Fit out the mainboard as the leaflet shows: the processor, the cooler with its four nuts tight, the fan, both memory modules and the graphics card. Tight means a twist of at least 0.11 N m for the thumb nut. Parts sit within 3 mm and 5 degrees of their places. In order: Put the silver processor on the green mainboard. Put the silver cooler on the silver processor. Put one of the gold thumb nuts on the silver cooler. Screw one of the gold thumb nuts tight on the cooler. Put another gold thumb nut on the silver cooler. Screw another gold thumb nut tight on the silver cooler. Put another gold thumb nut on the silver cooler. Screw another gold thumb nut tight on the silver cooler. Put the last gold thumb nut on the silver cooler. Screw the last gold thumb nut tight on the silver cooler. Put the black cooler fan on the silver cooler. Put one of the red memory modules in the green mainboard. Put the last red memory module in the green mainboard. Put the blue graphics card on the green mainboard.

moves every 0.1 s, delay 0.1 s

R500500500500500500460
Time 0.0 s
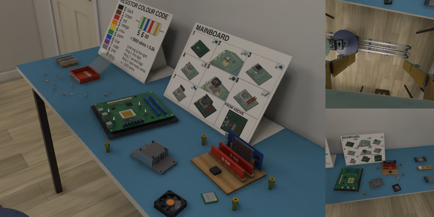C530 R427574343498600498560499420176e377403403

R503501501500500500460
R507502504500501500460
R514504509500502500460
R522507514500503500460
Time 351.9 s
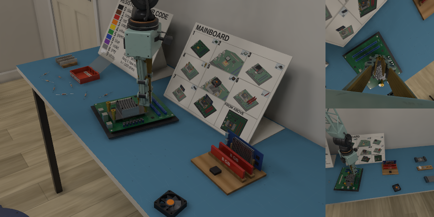C530 R486632497497600499468498405012e447438491

R501500500501536501500
R501500499500536499500
R501500499499536499500
R501500500500536500500
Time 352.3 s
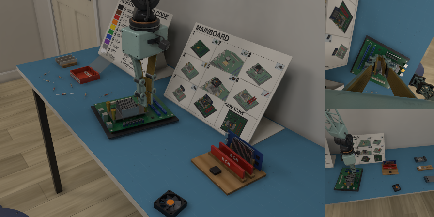C530 R486632497496600501425498434012e447439490

R500500500501536500500
R500499500500536500500
R500499499499536499500
R500499500499536500500
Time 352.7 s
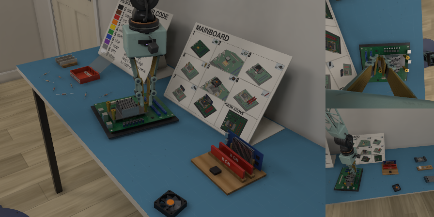C530 R486632497498600503402498481012e447438490

R499499500500536500500
R499499500500536500500
R499499499500536500500
R500499500500536500500
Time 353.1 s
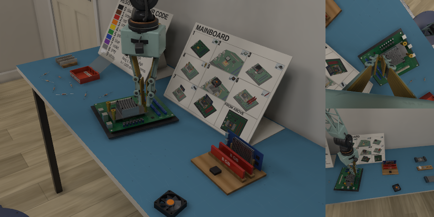C530 R486632498500600503406499533012e447438490

R500499500500536500500
R500499500500531500500
R500499500500518500500
R500500500500495500500
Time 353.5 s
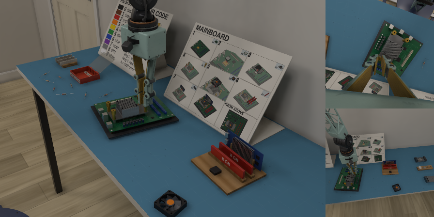C530 R487632498501600503433499574013e447438490

hold
hold
hold
hold
R500500500500500500514
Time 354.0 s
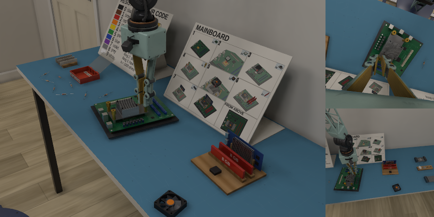C530 R487632498501600503430499571012e447438490

R500500500500500500509
hold
hold
hold
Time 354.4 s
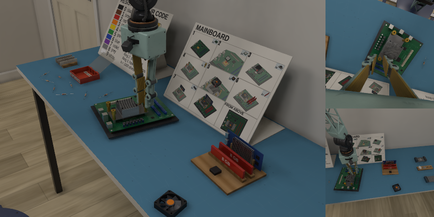C530 R487632498501600503430499571022e447438490

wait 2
R500500500500497500500
R500500500500484500500
R500500500500471500500
R500500500500465500500
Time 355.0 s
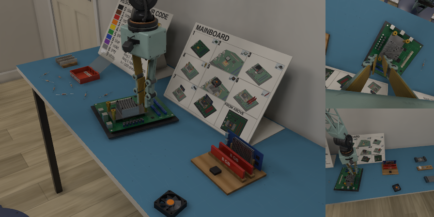C530 R487632498501600503424499565022e447438490

R500500500500464500500
R500500501500464500500
R500500501500464500500
R500500500500464500500
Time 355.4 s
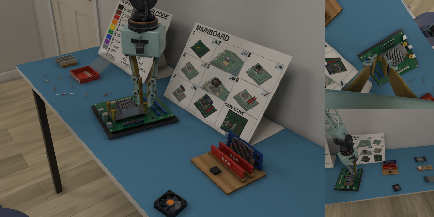C530 R486632498499600503402499518022e447438490

R500500500500468500500
R500500500500481500500
R500500500500493500500
hold
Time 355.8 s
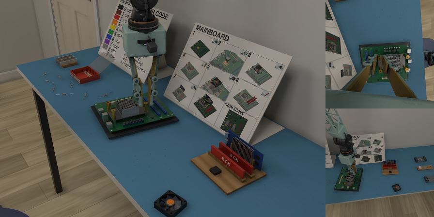C530 R486632498498600503403499476022e447438490

hold
hold
R500500499500501500478
hold
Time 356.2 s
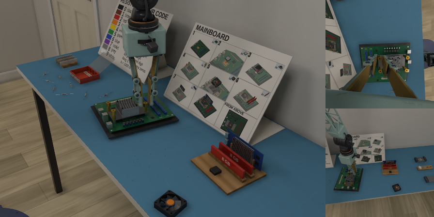C530 R486632498498600503403499475022e447438490

R500500500
hold
hold
R500500500
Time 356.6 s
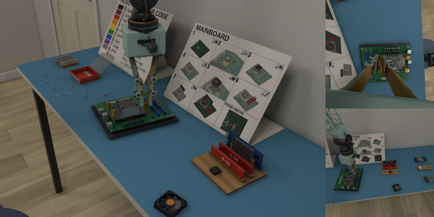C530 R486632497498600503403499475013e447438490

hold
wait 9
R500500500500504500500
R500500500500509500500
R500500500500512500500
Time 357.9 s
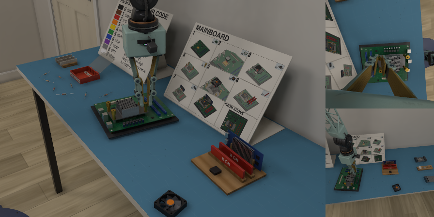C530 R486632497498600503402499479013e447438490

R500500500500512500500
R500500500500509500500
R500500500500506500500
R500500500500504500500
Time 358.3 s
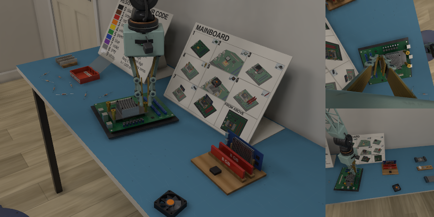C530 R486632498499600503400499494013e447438490

R500500500500504500500
R500500500500505500500
R500500500500507500500
R500500500500508500500
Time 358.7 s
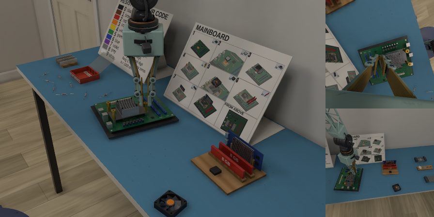C530 R486632498499600503400499500013e447438490

R500500500500507500500
R500500500500498500500
hold
hold
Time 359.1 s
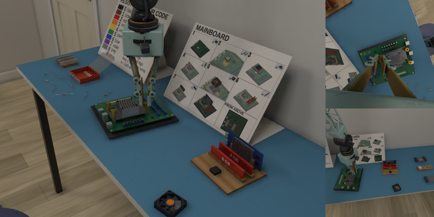C530 R486632498499600503400499503013e447438490

hold
hold
R500500500500499500514
R500500500500500500509
R500500500500500500500
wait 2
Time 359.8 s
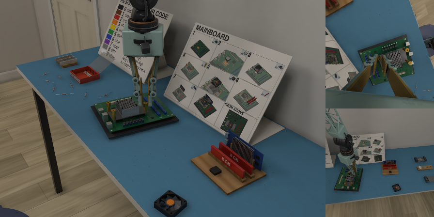C530 R486632498499600503400499503022e447438490

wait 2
R500495500
R499490500
R499487499
R499488499
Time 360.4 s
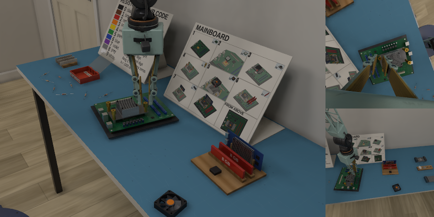C530 R486630498499600503400499503022e445437490

R500493500
hold
hold
hold
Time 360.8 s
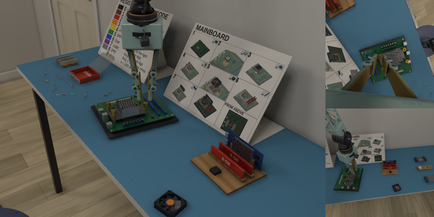C530 R486627498499600503400499503022e443434490

R501498496500499500540
R502497491500497500540
R503494483500495500540
R505491476500494500540
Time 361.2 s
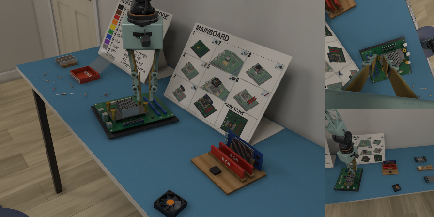C530 R486626496499600503400499501032e443434488

R506490470500492500532
R506492466500490500500
R507495463500490500500
R508497461499490500500
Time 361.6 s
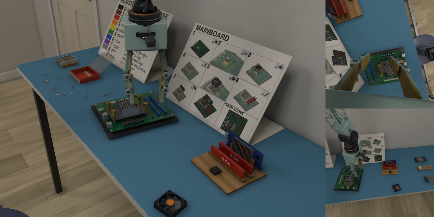C530 R488622484499600503401499489078e442431479

R508500460499490500500
R508502460499490500500
R508503459499490500500
R507502459499490500500
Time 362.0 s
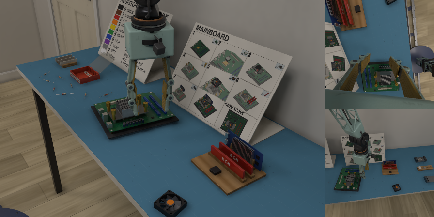C530 R492622468498600504403499474078e443432467

R508503460499490500500
R509503460498490499500
R509502460498489499500
R507502461499489500500
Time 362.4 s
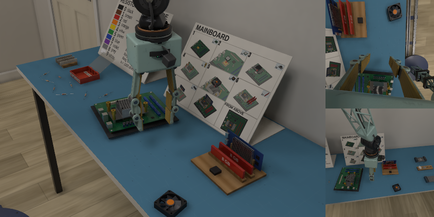C530 R495623450498600504408499460078e444434455

R507502461499490500500
R508503461499490499500
R507503461499490499500
R508503461498490499500
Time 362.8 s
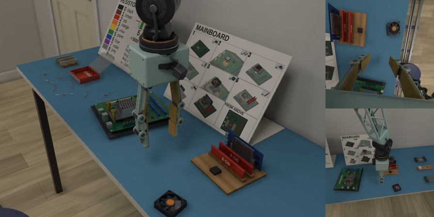C530 R498624434497600503416499446078e445437444

R508504462498490500500
R508504462499490500500
R508505460499490500500
R509506460499490499500
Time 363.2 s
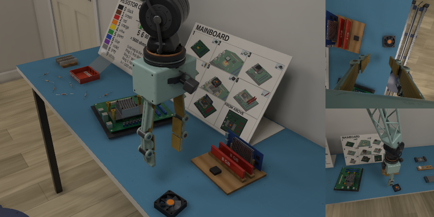C530 R501625418497600503425499434078e445441434

R509510463499493499500
R507516466498497499500
R505527477
R502533489
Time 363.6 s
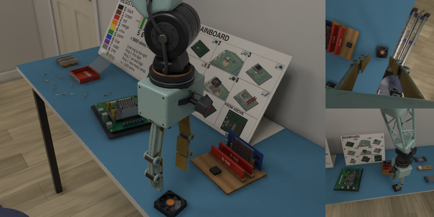C530 R505630402496600503432500427078e447447423

R500534497
R499530500499500499500
R499521501
R500515501
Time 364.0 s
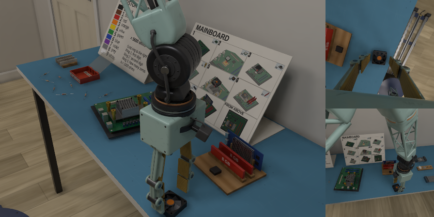C530 R505643399497600502432499427078e452457419

R501506501
hold
hold
hold
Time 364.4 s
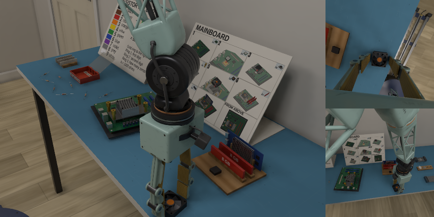C530 R505647399497600502432499427078e454460419

R500501500500500500474
hold
R500500500
hold
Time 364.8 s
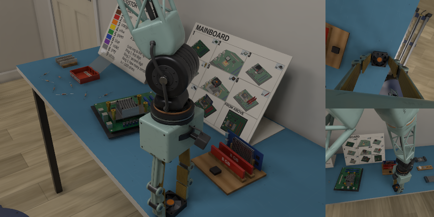C530 R505647399497600501432499427065e454460419

hold
hold
hold
R500500500500500500490
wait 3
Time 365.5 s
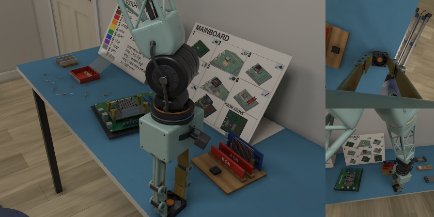C530 R505647399497600501432499427058e454460419

hold
R500496500
R501492501
R501485501
R500479500
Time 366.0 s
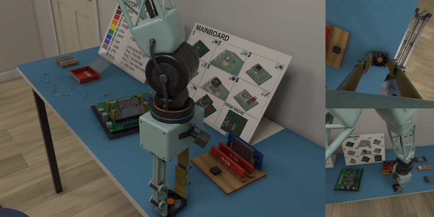C530 R505645399497600501432499427058e453459420

R500471499
R500468500
R499466504
R497468509500501501500
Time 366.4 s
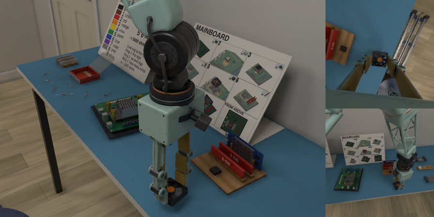C530 R505634399498600501432500427058e449450421

R495473517500503501500
R492481525500504501500
R489489530500505501500
R488493532501505501500
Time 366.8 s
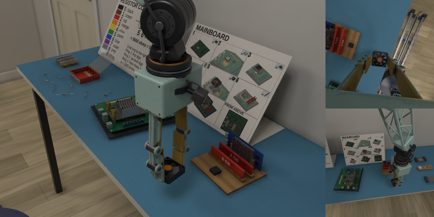C530 R503623406498600501430499429058e443441427

R487498533501504501500
R487500533501504501500
R486500533501505501500
R488499532501505501500
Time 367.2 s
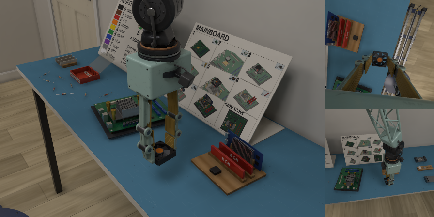C530 R498622420498600501425499434058e442436436

R489500532501504501500
R489499532501504501500
R489499532501504500500
R489498533501505500500
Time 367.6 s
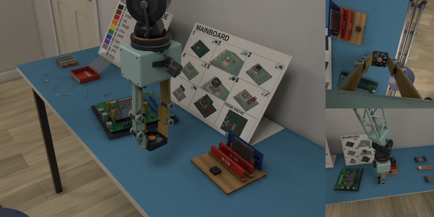C530 R493622433498600501421498439058e442433445

R490499534501505500500
R489499534501505501500
R488499533501504501500
R487499533501504501500
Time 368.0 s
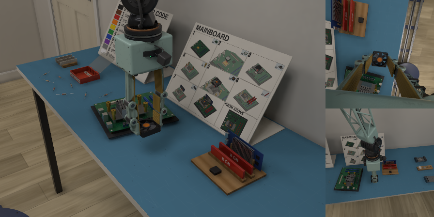C530 R489621447498600501416499445058e441431454

R488498533502504500500
R487498532502505501500
R487498531501505501500
R487499532501504501500
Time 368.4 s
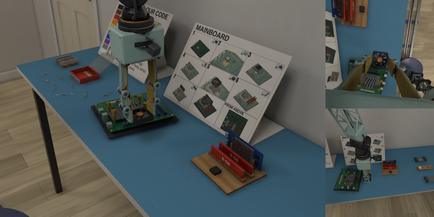C530 R484620461498600501413499451058e439428464

R488500532501504500500
R489500533501504500500
R489500533501503501500
R489499533501502501500
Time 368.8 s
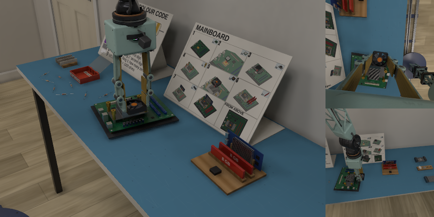C530 R478620475499600501410499456058e438427474

R490499532
R490499532
R490500530
R491503527
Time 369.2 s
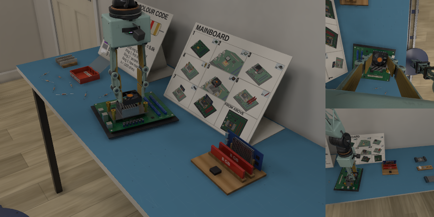C530 R474620488498600501409499458058e436426484

R494511519
R497519511
R499518504
R499512501
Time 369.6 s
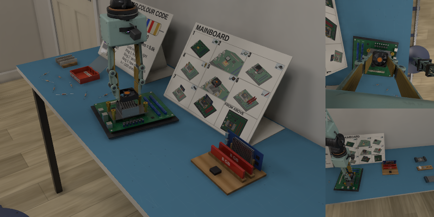C530 R472624497498600501409498458058e438429491

hold
R500501500
hold
hold
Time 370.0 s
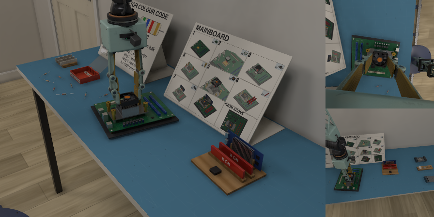C530 R471627497498600502409499458058e440431491

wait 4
R500501500
hold
R499501501
hold
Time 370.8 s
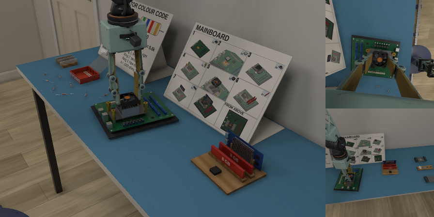C530 R471628497498600502409499458058e440431491

R499501502
hold
R499501501
R499501500
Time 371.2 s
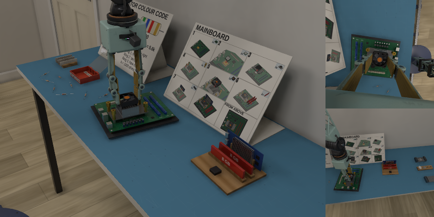C530 R471628498498600502409499458058e440431491

R499502501
R499502501
R499502500
R499502500
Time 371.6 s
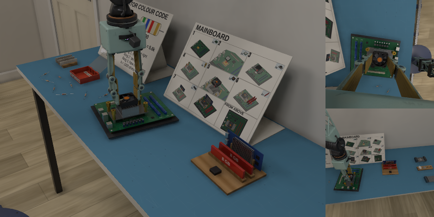C530 R471629498498600502409499458058e441432492

R499503500
hold
R500500500500500500500
hold
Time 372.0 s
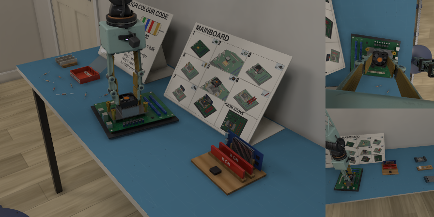C530 R471629498498600502409499458058e441432492

hold
hold
hold
hold
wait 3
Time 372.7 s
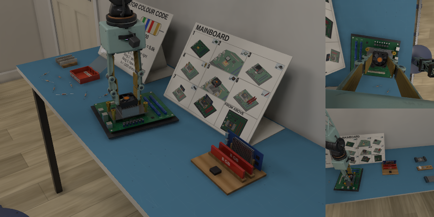C530 R471629498498600502409499458058e441432492

R500501499
hold
hold
R500501499
hold
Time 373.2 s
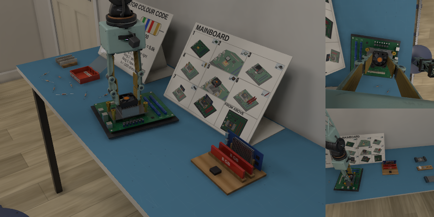C530 R471629498498600502409499458058e441432492

hold
R500501500
R500502500
hold
R500503500
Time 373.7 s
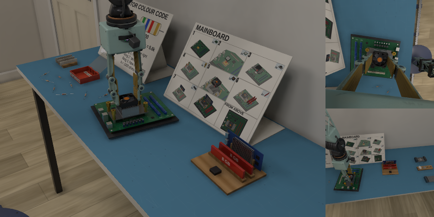C530 R471629497498600502409499458058e441432491

hold
R500502500
hold
hold
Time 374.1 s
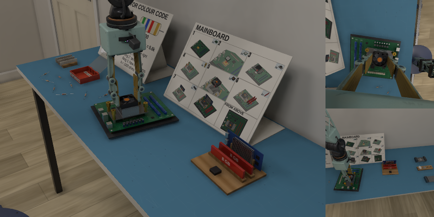C530 R471630497498600502409499458058e442433492

R499501500
hold
R499501499
R499501499
R499502499
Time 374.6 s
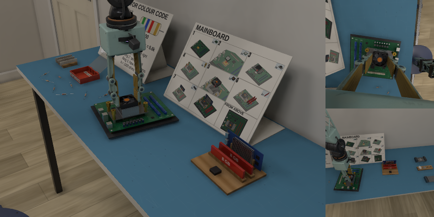C530 R471630497498600502409500458058e442433492

R499503500
hold
R500499500
R500499500500500500500
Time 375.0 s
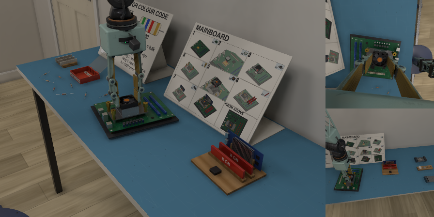C530 R471630497498600502409499458058e442433492

hold
hold
hold
hold
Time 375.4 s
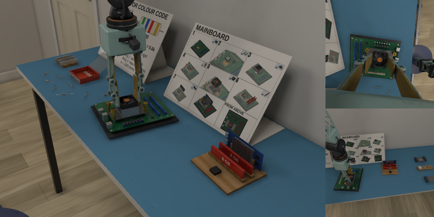C530 R471630497498600502409499458058e442433492

R499499499
hold
hold
hold
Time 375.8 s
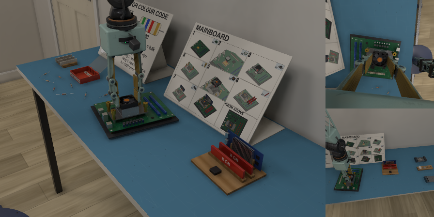C530 R471630497498600502409499458058e442433492

hold
hold
hold
R500500500
